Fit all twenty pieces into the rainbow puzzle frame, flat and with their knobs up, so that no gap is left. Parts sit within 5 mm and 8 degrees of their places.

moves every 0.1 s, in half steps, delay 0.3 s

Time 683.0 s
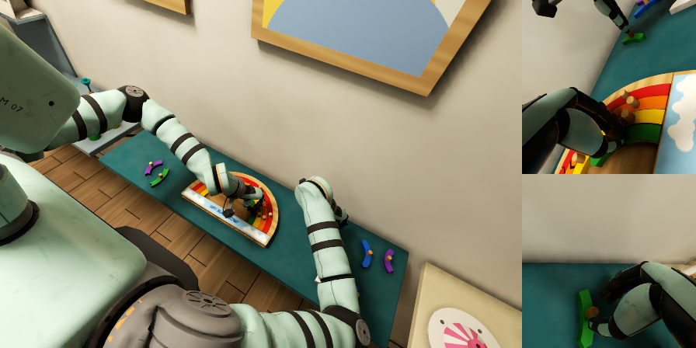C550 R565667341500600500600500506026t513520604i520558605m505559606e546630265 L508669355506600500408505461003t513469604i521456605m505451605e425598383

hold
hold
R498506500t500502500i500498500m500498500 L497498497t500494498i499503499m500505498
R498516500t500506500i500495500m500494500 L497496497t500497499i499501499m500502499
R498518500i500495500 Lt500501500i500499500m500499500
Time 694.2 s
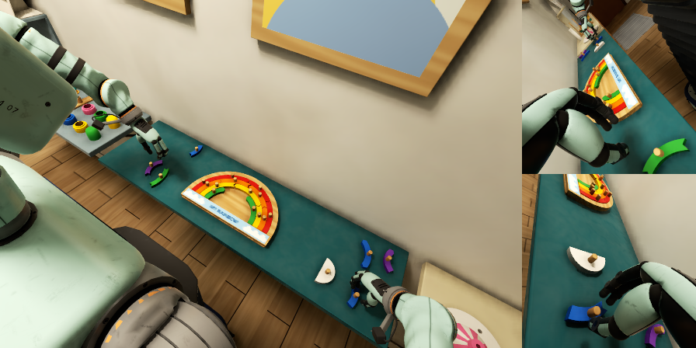C550 R577668293500600501477499597026t512520605i520559606m505558606e544611212 L428645386503600500408503539026t512480604i520442605m505441605e358551383

L583494478505492470500
L586492474503488470500
L584490474503484470500
L577486477502478472500e506582518
L568482481499472475500e499596512
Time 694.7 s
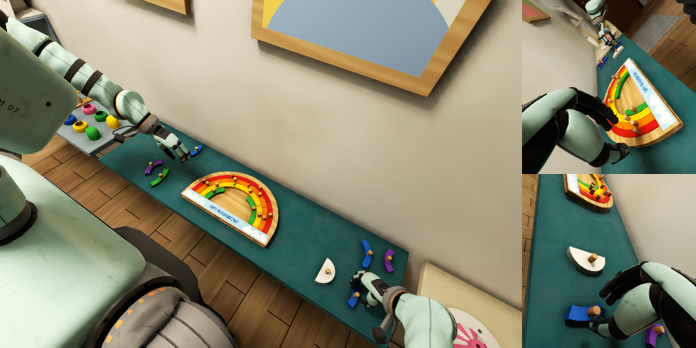C550 R577668293500600501477499597026t512520605i520559606m505558606e544611212 L449645382523597504409520536026t512480604i520442605m505441605e363560388

L552482487496468481500e493604505
L533484497493466486500e485608494
L513488507491464494500e479610485
L491494514490462500500e471610475
L471500520488464506500e465606465
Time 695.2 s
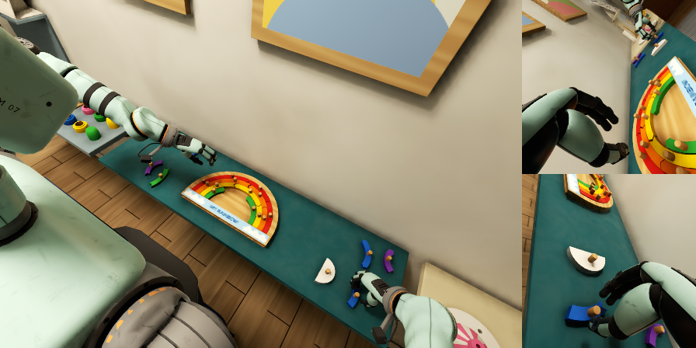C550 R578668293500600501477499597026t512520605i520559606m505558606e544611212 L470642377541590512409539515026t512480604i520442605m505441605e366581392

L453506524487466511500e461598456
L435512524486470517500e459590447
L421516523485474519500e456580441
L412518519485476521500e455568438
L408518516487480522500e457556439
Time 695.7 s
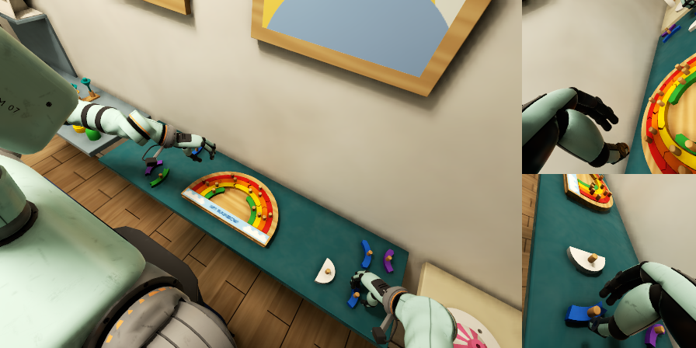C550 R577668293500600501477499597026t512520605i520559606m505558606e544611212 L467641381534593515409536481026t512480604i520442605m505441605e358609385

L409518512489486520500e460546440
L414518507489490520500e463536444
L421516503490492518500e470526452
L434510499493494515500e476518460
L449506499495496511500e482512471
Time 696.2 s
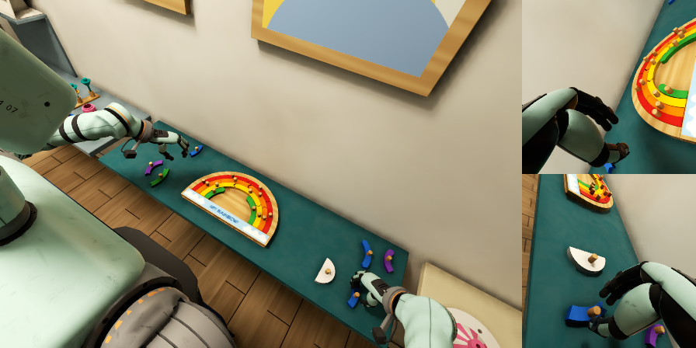C550 R577668293500600501477499597026t512520605i520559606m505558606e544611212 L446646386515599507410517460026t512480604i520442605m505441605e345626368

L466504498496496507500e489506483
L484502498e497502493
hold
L498498500502500502500
hold
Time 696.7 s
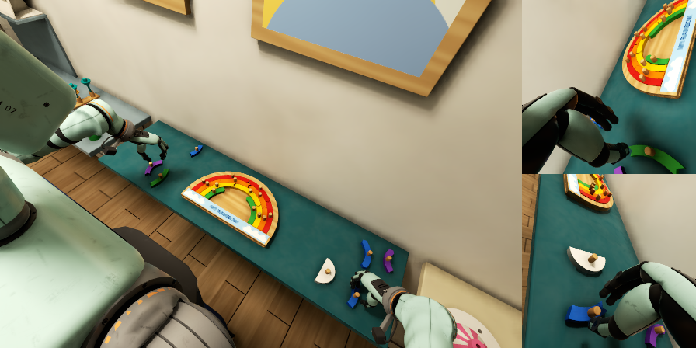C550 R577668293500600501477499597026t512520605i520559606m505558606e544611212 L427650386502600500411502454026t512480604i520442605m505441605e339630358

L498498500500500500500
L498502500500506500500
L497508497500518500500
L497518497500530500500
L498526500500542500500e501506494
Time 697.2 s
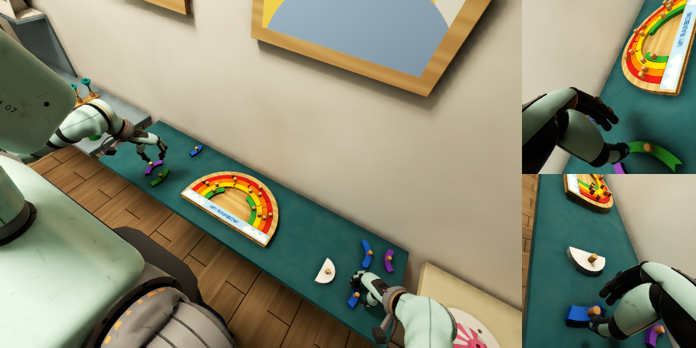C550 R577668293500600501477499597026t512520605i520559606m505558606e544611212 L427650387501600500411501454026t512480604i520442605m505441605e339630358

L498532500500554500500e507508497
L496538499500562500500e511506507
L496538501500562500500e513504513
L496534499500558500500e519502517
L498526500500548498500
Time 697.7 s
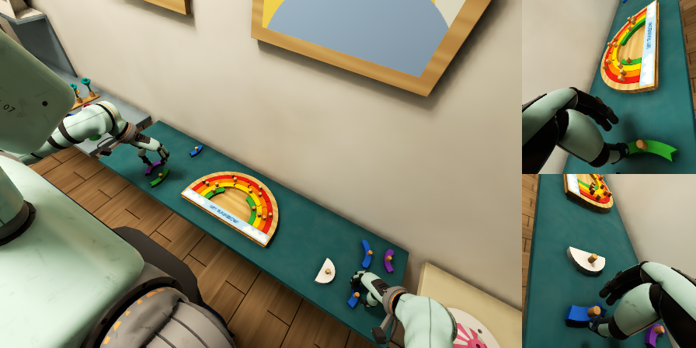C550 R577668293500600501477499597026t512520605i520559606m505558606e544611212 L426655386500600500402500480026t512480604i520442605m505441605e339631357

L498522498500536500500
L498514498500522500500
hold
L498498500500502500500
hold
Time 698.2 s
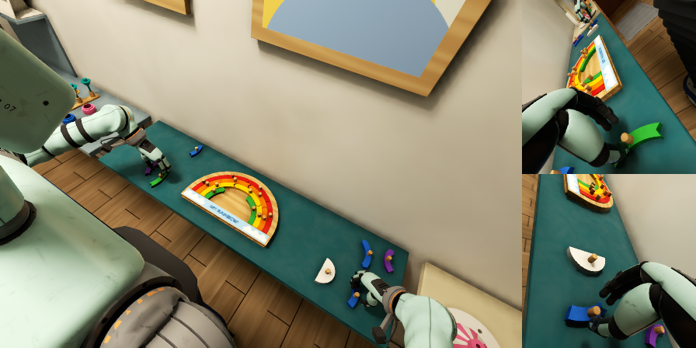C550 R577668293500600501477499597026t512520605i520559606m505558606e544611212 L425666386501600499406501535026t512480604i520442605m505441605e343632361

hold
L502506498t500496500i500504500m500504500
L502514498
L500516500i500504500m500505500
L498514500t500497500i500504500m500505500
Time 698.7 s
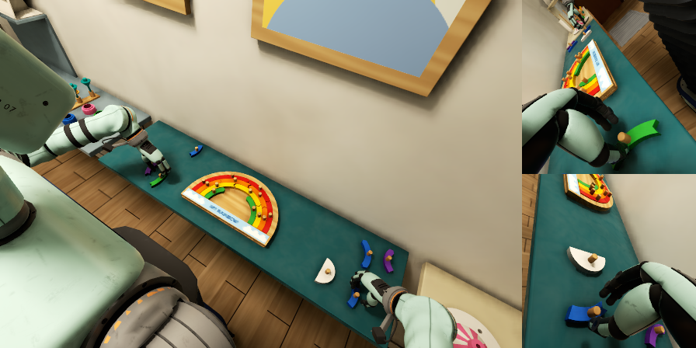C550 R577668293500600501477499597026t512520605i520559606m505558606e544611212 L425667386501600499408501539025t512480604i520442605m505441605e344632361

L498508500i500504500m500505500
L498502500t500497500i500504500m500505500
Lt500497500i500504500m500505500
Lt500497500i500504500m500505500
L498496498t500497500i500504500m500505500
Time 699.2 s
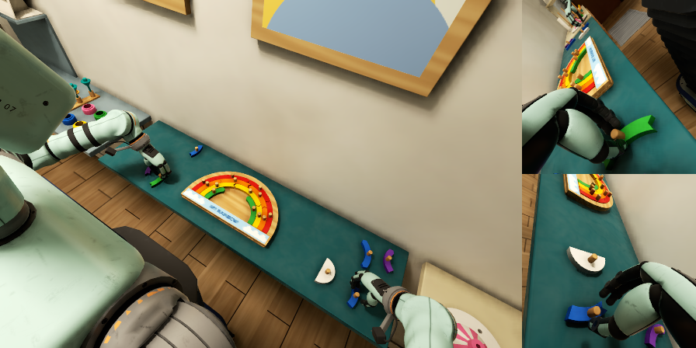C550 R577668293500600501477499597026t512520605i520559606m505558606e544611212 L426671386501600499408501539013t513475604i520448605m505449605e345634360

L498492498t500498500i500505500m500503500
L498480500t500501500i500505500m500499500
L502466498500498500500t500496499i500501499m500502499
L518456494500486500500t501492498i499501499m499504498
L537450490500472500500t501494499i499499499m500503499e513498515
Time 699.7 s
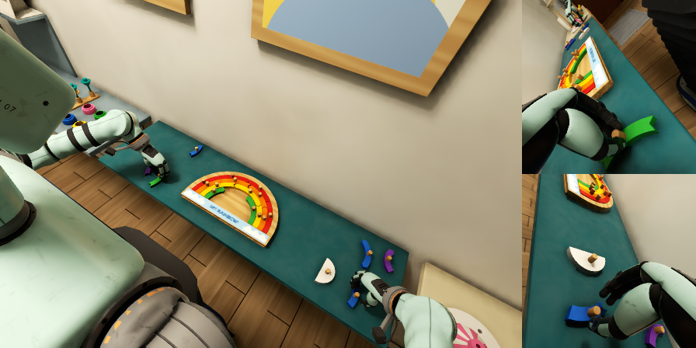C550 R577668293500600501477499597026t512520605i520559606m505558606e544611212 L426670386501600499408501538006t513473605i520454606m506454606e345634360

L561452485500456500500t501495499i499501499e529510517
L580462481500442500500t501495499i499503499e547518519
L595476481500430500500t500494498m500503498e572532516
L605490479500422500500t500493498i499504498e599546508
L611496480502420498500i499505498e623550499
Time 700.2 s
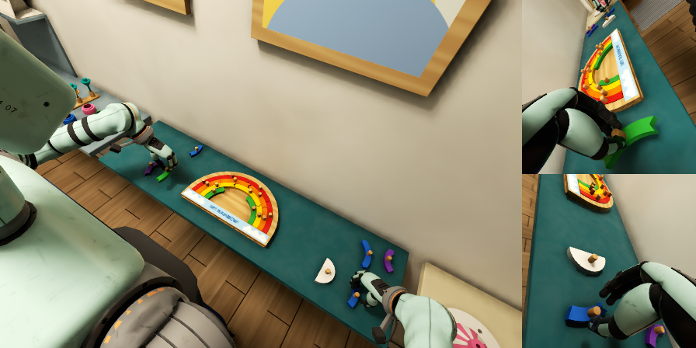C550 R577668293500600501477499597026t512520605i520559606m505558606e544611212 L437659384500600499401500512005t513472604i520452605m506455605e347632364

L613498481502420498500m499503499e642548487
L612498478502420498500e655542468
L610500478502422498500
L599506478502428498500e642510452
L587514479504436501500e617488471
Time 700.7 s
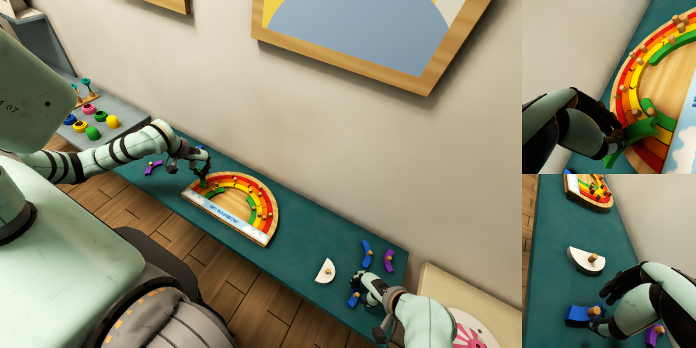C550 R577668293500600501477499597026t512520605i520559606m505558606e544611212 L468657379500600498419499442004t513471604i520453605m505455605e377643366

L567516485504450501500e588478485
L548514488502464498500e564484482
L524506493502482498500e534492485
L505500497502494500500e511496496
Lt500494498i500503499m500501499e502498500
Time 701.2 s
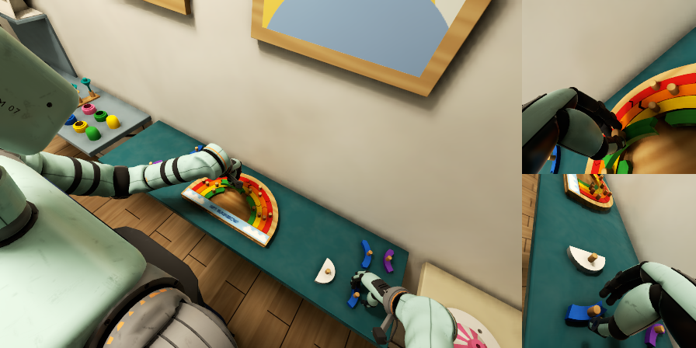C550 R578668293500600501477499597026t512520605i520559606m505558606e544611212 L493660375500600500465500406004t513471604i520453605m505456605e412644357

Lt500496499m500501500
L498500500
L496508501504490509500
L494512501509482516500
L496514499509486514500
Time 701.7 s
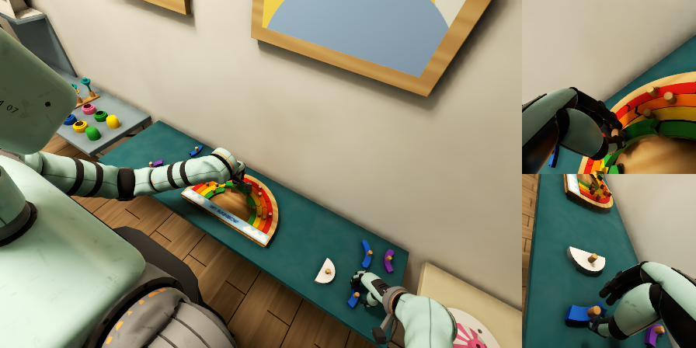C550 R577668293500600501477499597026t512520605i520559606m505558606e544611212 L495661375500600501471501404005t513471604i520453605m505455605e416643354

L498512500506496508500
L498508500
L500506500500502500500
L502502498
L502500498498502500500
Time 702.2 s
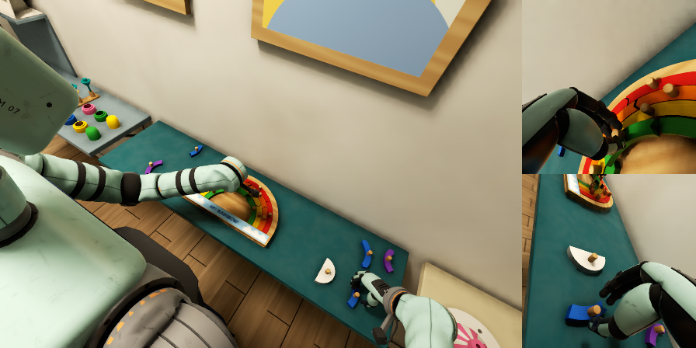C550 R578668293500600501477499597026t512520605i520559606m505558606e544611212 L494665375490599506479504402005t513472604i520453605m505455606e420643350

L500500498497502495500
L496502499496502489500
L491506502495500485500
L491506504495498487500
L494506501
